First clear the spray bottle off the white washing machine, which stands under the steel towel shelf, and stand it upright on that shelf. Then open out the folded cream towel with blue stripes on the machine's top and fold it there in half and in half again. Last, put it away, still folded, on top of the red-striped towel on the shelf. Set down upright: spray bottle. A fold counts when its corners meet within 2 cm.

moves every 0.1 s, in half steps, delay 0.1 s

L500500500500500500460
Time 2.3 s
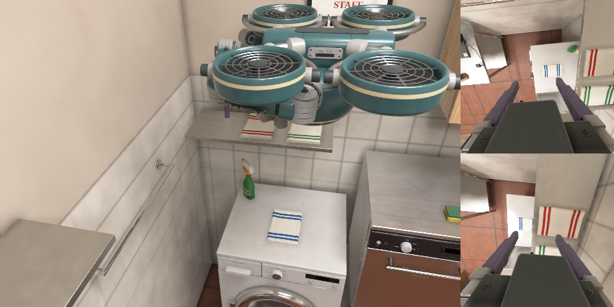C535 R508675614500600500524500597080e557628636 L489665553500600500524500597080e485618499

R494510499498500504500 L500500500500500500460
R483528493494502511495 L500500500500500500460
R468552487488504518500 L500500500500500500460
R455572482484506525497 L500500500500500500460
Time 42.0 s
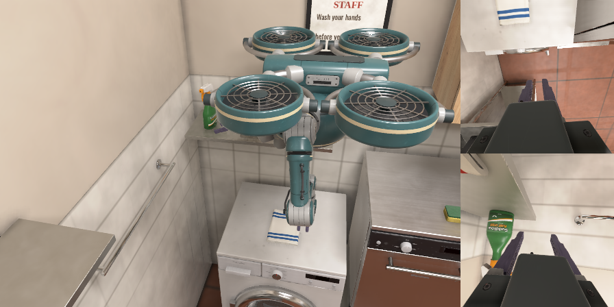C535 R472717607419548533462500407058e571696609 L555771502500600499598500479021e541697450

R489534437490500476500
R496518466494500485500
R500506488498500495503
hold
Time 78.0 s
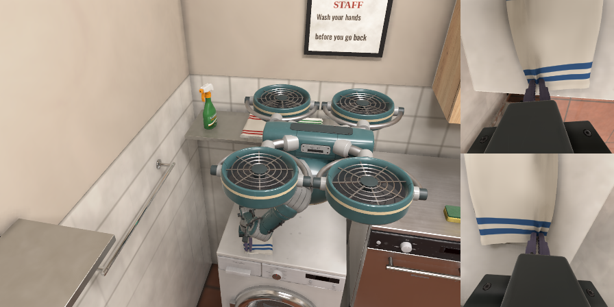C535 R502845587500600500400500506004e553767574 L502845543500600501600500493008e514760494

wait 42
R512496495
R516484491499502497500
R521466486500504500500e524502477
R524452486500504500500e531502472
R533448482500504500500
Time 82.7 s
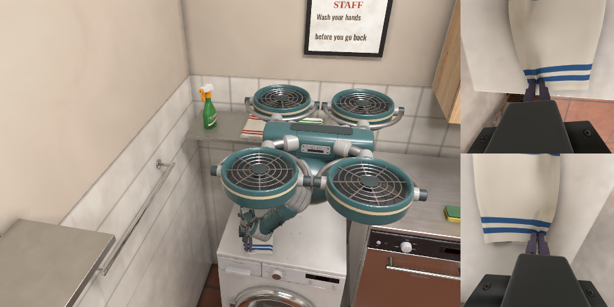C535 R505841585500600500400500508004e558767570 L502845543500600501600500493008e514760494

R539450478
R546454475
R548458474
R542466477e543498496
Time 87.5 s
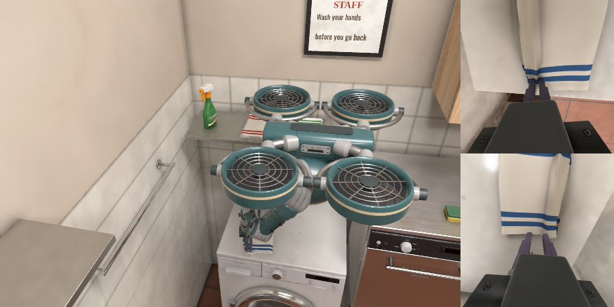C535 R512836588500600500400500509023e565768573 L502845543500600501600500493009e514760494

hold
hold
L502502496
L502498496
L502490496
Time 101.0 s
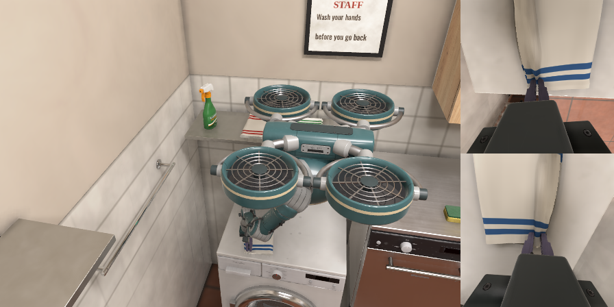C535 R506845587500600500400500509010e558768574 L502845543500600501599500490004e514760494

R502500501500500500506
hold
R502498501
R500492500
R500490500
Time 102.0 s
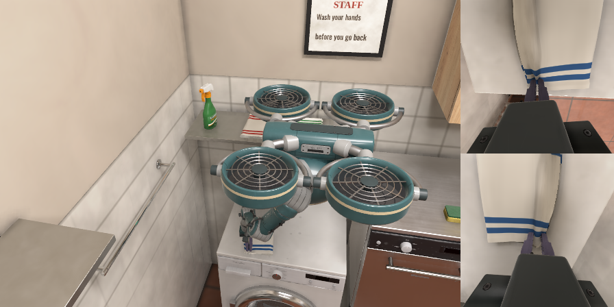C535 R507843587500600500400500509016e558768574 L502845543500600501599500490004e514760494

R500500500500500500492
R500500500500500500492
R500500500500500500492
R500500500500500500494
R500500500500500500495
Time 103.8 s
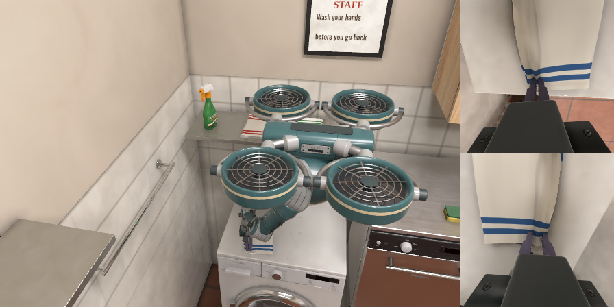C535 R506845587500600500400500509024e558768574 L502845543500600501599500490004e514760494

hold
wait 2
R503504499
R503496499
R503486499
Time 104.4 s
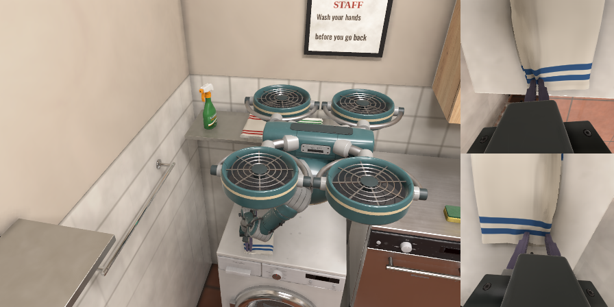C535 R506845587500600500400500509034e558768574 L502845543500600501599500490004e514760494

R503476499
R501470498501500498490
R501478498501500498484
R501488498
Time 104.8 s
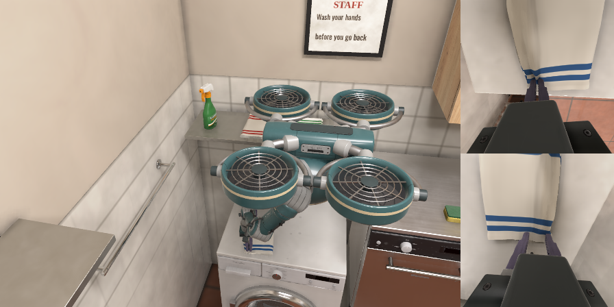C535 R506840587500600500400500509034e559768574 L502845543500600501599500490004e514760494

hold
hold
hold
hold
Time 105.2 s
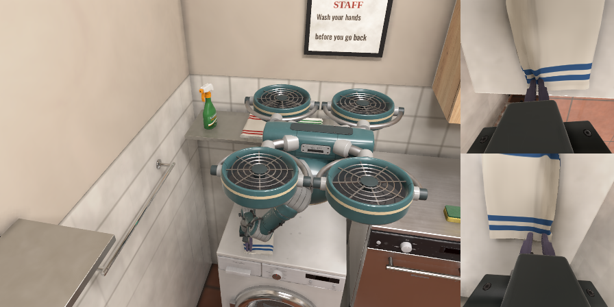C535 R506839587500600500400500509018e559768573 L502845543500600501599500490004e514760494

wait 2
R495512502
R490524501
R490528501
R496526500
R500520500
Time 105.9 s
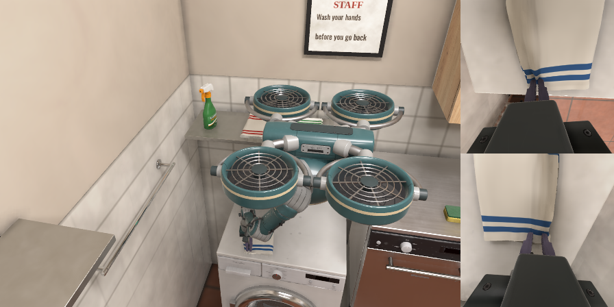C535 R505844587501600500400501509018e556768575 L502845543500600501599500490004e514760494

R501514498
R503510499
R503508499500500500491
R503508499500500500491
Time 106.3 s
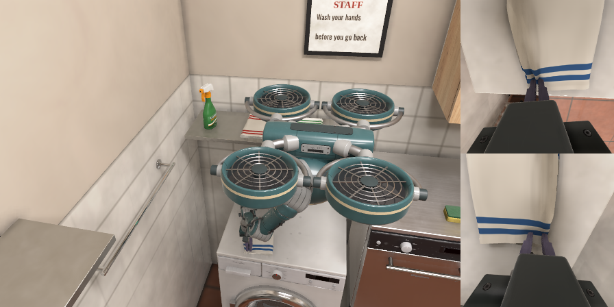C535 R505845587500600500400500509018e556767575 L502845543500600501599500490004e514760494

R503508499498500499491
hold
hold
hold
R508508498501500498495
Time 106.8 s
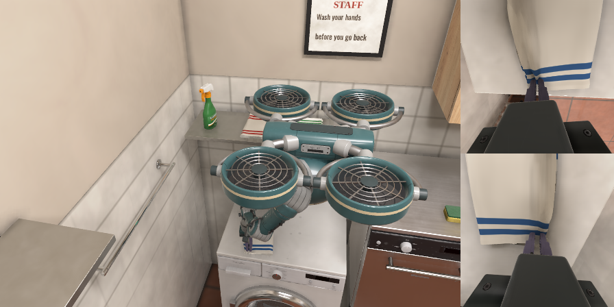C535 R504845587500600499400500509010e555767575 L502845543500600501599500490004e514760494

R508508498501500498495
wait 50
R508508498499500497511
hold
hold
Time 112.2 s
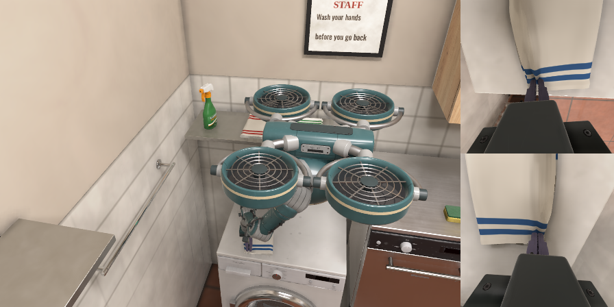C535 R504845587500600500400500509001e556767575 L502845543500600501599500490004e514760494

hold
R505508498500500500500
hold
R504508497500500500512
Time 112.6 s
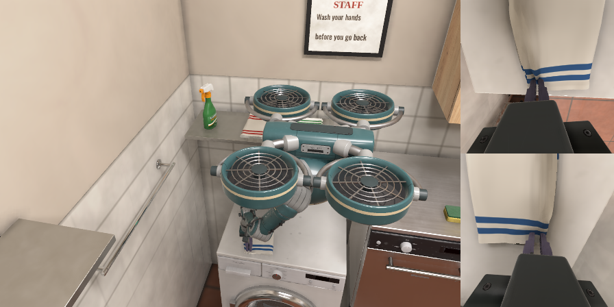C535 R504845587500600500400500509011e556768575 L502845543500600501599500490004e514760494

hold
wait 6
R503508499500500500490
R503508499500500500490
R503508499500500500490
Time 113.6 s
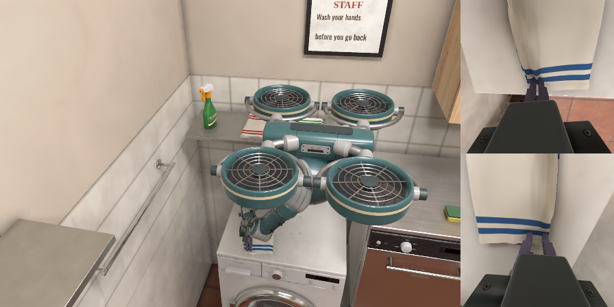C535 R505845587500600500400500509021e556768575 L502845543500600501599500490004e514760494

hold
R505508498499500497500
hold
R506508497499500497494
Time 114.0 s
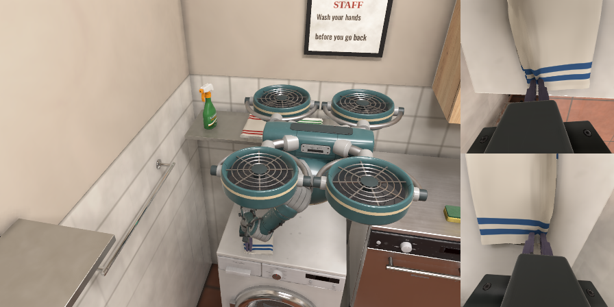C535 R504845587500600500400500509012e556768575 L502845543500600501599500490004e514760494

R506508497501500498494
hold
hold
hold
R506508497498500499490
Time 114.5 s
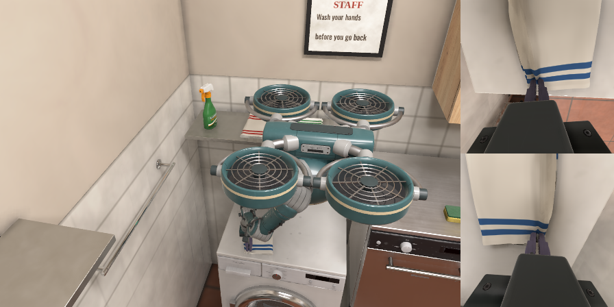C535 R504845587500600500400500509005e556768575 L502845543500600501599500490004e514760494

hold
hold
hold
hold
R514494499e508502489 L508486498503500499500
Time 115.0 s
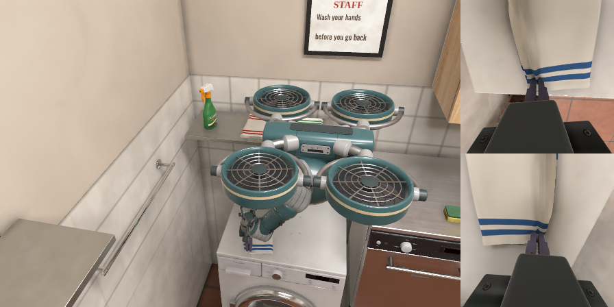C535 R504845587499600500400499509004e556768575 L502845543500600501599500490004e514760494

R523478499e522502485 L517466498505500498500e485502465
R535456499e538504484 L530442496513498498500
R538438501 L540424497518500496500
R548432496 L554422493525500496500
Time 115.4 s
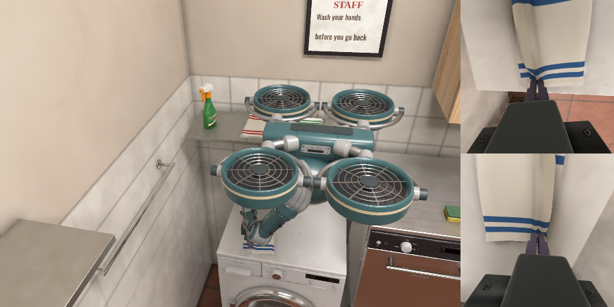C535 R509839587499600499400500509003e563768572 L506837543500600507600500490004e512761484

R555434496 L567426491530500496500
R560440494 L577438488527500497500
R565446494 L581450490520500497500
R571456495 L563472493
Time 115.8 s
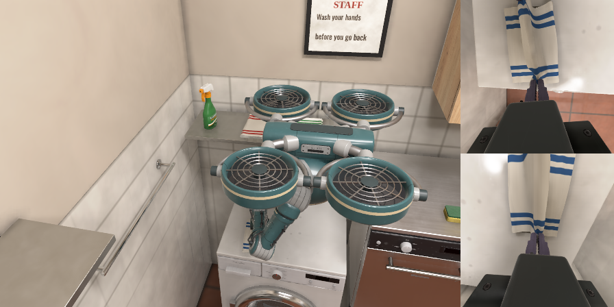C535 R519826586499600499400499509003e574767570 L519823541502597525599500490004e516762470

R571468495 L534488496
R545484497 L497502501501500498500
R514496499 L474510502
R484506500 L471510503
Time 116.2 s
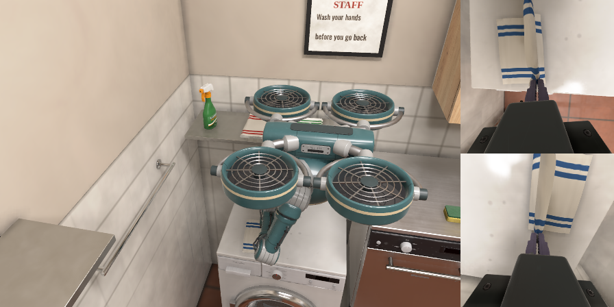C535 R530821585500600500400500509003e583765568 L525821541503596528599500490004e517762469

R471510503e469508499
R476508503
hold
hold
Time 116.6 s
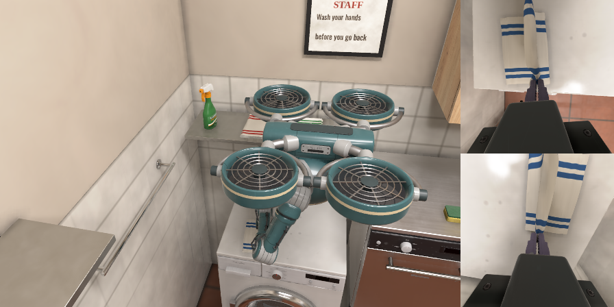C535 R526822586500600499400500509003e579766568 L522822541503596528599500490004e516762469

hold
hold
R486508504500502500500 L486508501495502502500
R473518508500504500500 L470516504490504501500
R455532512500506500500 L451528510483504502500
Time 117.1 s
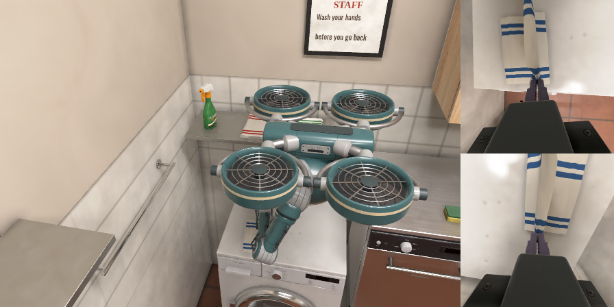C535 R525823586500600499400500509003e578767569 L521823541503596527599500490004e515762469

R449544513 L441540511477504504500
R447550514502504501500 L441550511473504503500
R455552512502502501500 L450554509473502503500
R466552509 L462554507477500504500
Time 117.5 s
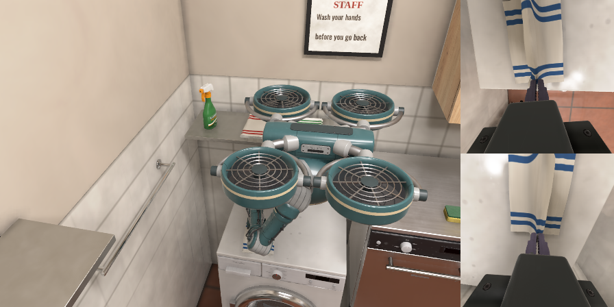C535 R515832588501600499401501513003e566768572 L509831543502599510599499486004e511760485

R476550507 L473550503484500505500
R485544503 L486546501
R495536502 L493538501
R500526500 L498528499
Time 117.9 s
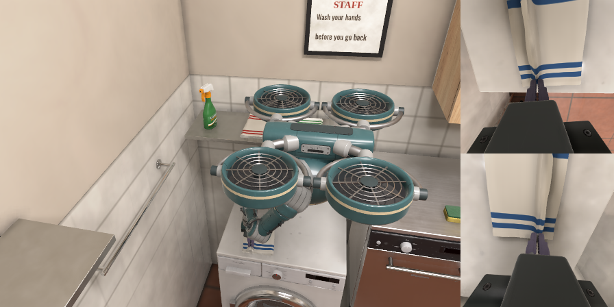C535 R510841589501600500401501513003e562768574 L505840544500600501599500486004e512759493

R500520500500500500510 L500520500500500500508
R500512500500500500508 L498514499
R497508501500500500521 L498510499500500500521
R496506500 L496504500
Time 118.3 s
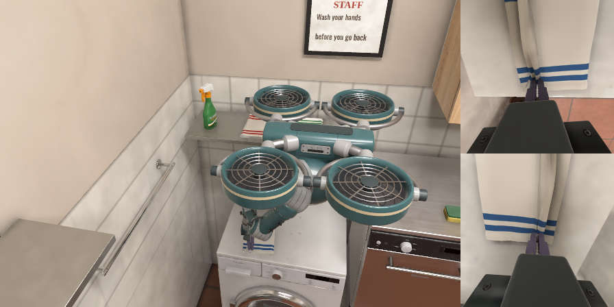C535 R510845589501600499401501513003e561768575 L504845544500600501599500486004e514760495

R490506501 L493502501
R491506500 L489502499
R491504500 L489502499
R494504499 L491500500
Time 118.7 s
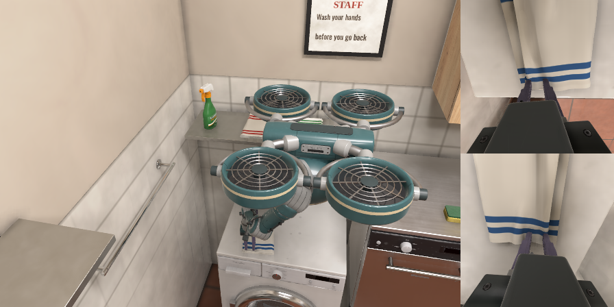C535 R509845590501600500401501513023e559768575 L503845544500600501599500486024e514759496

R496502500 L494498499
R498494499 L496492498
R500486500 L501484498
R510472499 L510470499
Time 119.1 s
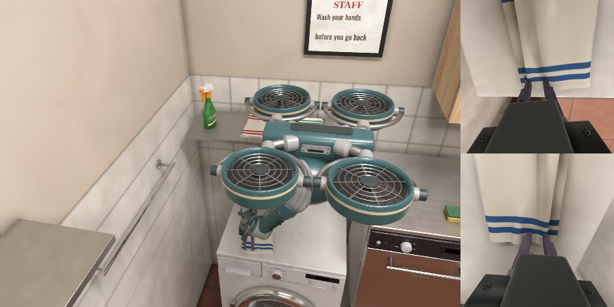C535 R508845590500600500401501513024e558768575 L502845544500600501599500486024e513759496

R522462498e527500483 L522460498
R527464497 L527464497
R525474496 L525474496
R515484497 L514486499
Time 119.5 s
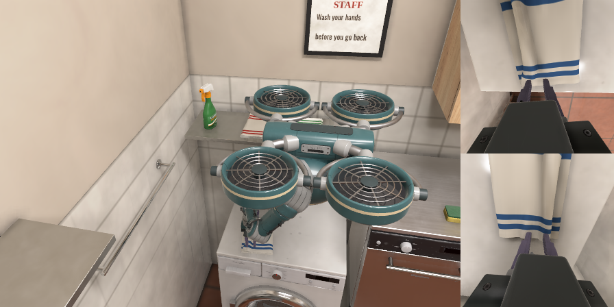C535 R512838589500600500401500513024e564768573 L506837544500600501599500486025e512760491

R505494498 L505494498
hold
hold
hold
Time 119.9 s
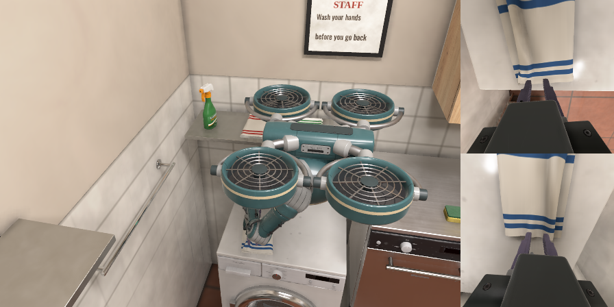C535 R513836589500600500401500513024e565768572 L507836544500600501599500486025e512760490

R490504497498500495500
R479508493498500487497
R462514486498500478500
R456516485497500473500
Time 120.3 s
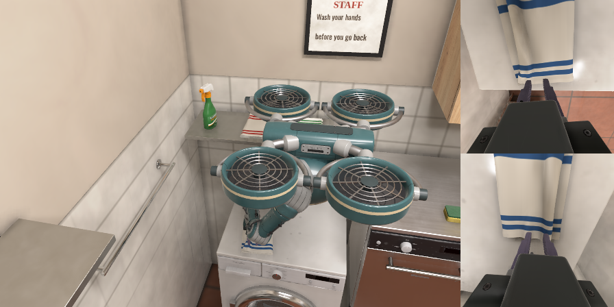C535 R509838588509600498401509513022e556768574 L507836544500600501599500486025e512760490

R459520487496500477500
R473522492497500485500
R488526493499500493500
R495524497
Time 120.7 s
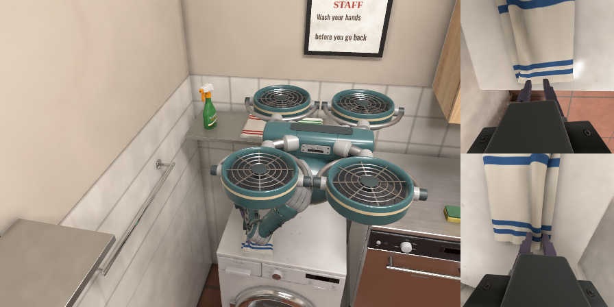C535 R503842586521598497403521512021e543764576 L507836544500600501599500486025e512760490

R501522498
R503516499499500502509
R504510500502500505500
R508506498501500510517
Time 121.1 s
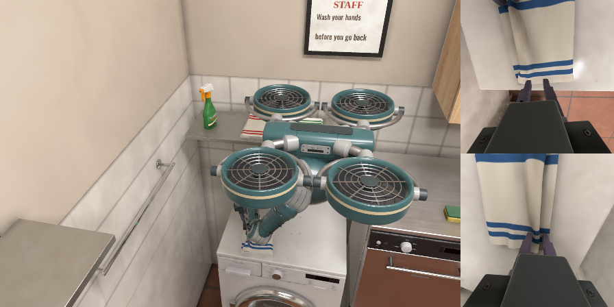C535 R503845586520598497403520513021e540763577 L507836544500600501599500486025e512760490

R513506498502500513500
R513506498501500510516
R513506498501500507500
R513506498500500504509
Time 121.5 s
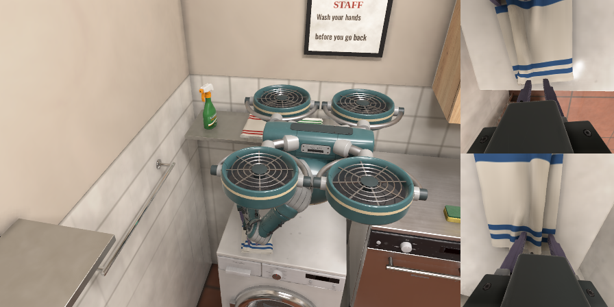C535 R505845585512599498402512513046e548766575 L507836544500600501599500486025e512760490

R515506497501500503500
R513506498501500503500
R513506498
hold
